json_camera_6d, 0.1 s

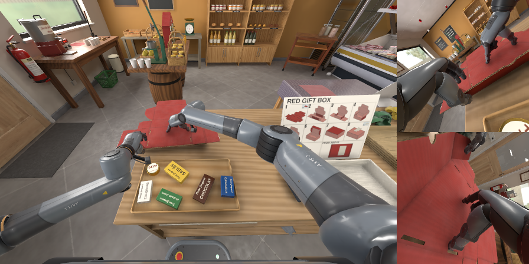R -120 -15 772, -1 40 92, -100 -4 1, 72, tips 17 -13 121, 29 107 123, 6 44 75, -13 40 67. L -265 62 635, -5 33 94, 11 94 -32, 42, tips 17 -17 124, 26 -76 125, 6 -76 125, -15 -76 121. Base. Head 0 46. Camera 1378, 0 -70 -72
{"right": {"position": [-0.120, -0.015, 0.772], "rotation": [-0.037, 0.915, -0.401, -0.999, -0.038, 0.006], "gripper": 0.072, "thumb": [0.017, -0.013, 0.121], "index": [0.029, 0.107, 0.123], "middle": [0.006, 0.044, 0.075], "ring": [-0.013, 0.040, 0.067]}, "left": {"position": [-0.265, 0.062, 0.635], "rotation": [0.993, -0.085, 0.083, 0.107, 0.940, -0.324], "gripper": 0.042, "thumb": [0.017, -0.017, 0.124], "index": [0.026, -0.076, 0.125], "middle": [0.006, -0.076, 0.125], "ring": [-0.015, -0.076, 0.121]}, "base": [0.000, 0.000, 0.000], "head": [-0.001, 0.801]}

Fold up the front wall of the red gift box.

{"right": {"position": [-0.119, -0.006, 0.781], "rotation": [-0.039, 0.911, -0.409, -0.999, -0.040, 0.006], "gripper": 0.057, "thumb": [0.022, -0.009, 0.122], "index": [0.029, 0.108, 0.122], "middle": [0.006, 0.044, 0.075], "ring": [-0.013, 0.040, 0.067]}, "left": {"position": [-0.266, 0.062, 0.638], "rotation": [0.993, -0.086, 0.082, 0.108, 0.939, -0.327], "gripper": 0.033, "thumb": [0.017, -0.021, 0.124], "index": [0.025, -0.070, 0.125], "middle": [0.006, -0.071, 0.125], "ring": [-0.015, -0.071, 0.121]}, "base": [0.000, 0.000, 0.000], "head": [0.000, 0.801]}
